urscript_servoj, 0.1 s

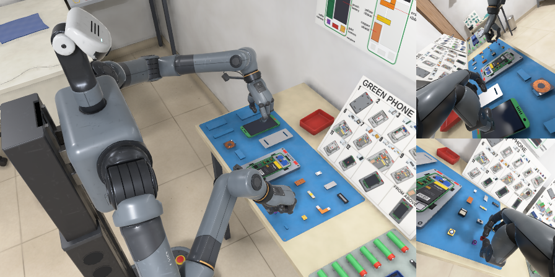R joints -9 45 -26 135 5 -79 55, 446 -233 35, 0 1 -100, 99 -17 0, 0, tips 17 36 108, 25 55 109, 6 45 65, -13 42 58. L joints 44 48 -39 96 89 -73 -43, 583 124 87, 0 0 -100, -11 99 0, 22, tips 17 -19 108, 26 -73 110, 6 -44 75, -13 -40 67. Torso joints 682. Base. Camera 71 -787 981, 23 69 -69, 91 -41 -11
servoj([-0.1510, 0.7878, -0.4592, 2.3641, 0.0942, -1.3702, 0.9575]) # right
rq_move(255) # right
set_thumb([0.017, 0.036, 0.108]) # right
set_index([0.025, 0.055, 0.109]) # right
set_middle([0.006, 0.045, 0.065]) # right
set_ring([-0.013, 0.042, 0.058]) # right
servoj([0.7670, 0.8453, -0.6721, 1.6685, 1.5562, -1.2657, -0.7455]) # left
rq_move(196) # left
set_thumb([0.017, -0.019, 0.108]) # left
set_index([0.026, -0.073, 0.110]) # left
set_middle([0.006, -0.044, 0.075]) # left
set_ring([-0.013, -0.040, 0.067]) # left
set_torso([0.682])
set_base([0.000, 0.000, 0.0000])

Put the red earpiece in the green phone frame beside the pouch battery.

servoj([-0.0097, 0.6695, -0.6414, 2.3290, -0.0240, -1.5040, 1.0255]) # right
set_thumb([0.018, 0.041, 0.105]) # right
set_index([0.025, 0.050, 0.106]) # right
rq_move(195) # left
set_index([0.026, -0.072, 0.110]) # left
set_middle([0.006, -0.043, 0.074]) # left
set_base([0.000, 0.000, -0.0001])
